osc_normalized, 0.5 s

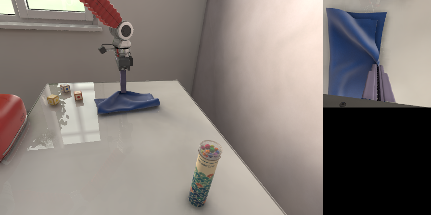R 549 269 46, 0 0 -100, -6 100 0, 3. Camera 493 -580 455, 25 82 -51, 97 -25 7

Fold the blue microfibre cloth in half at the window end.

[-0.003, 0.017, -0.041, 0.000, 0.000, 0.000, 1.00]
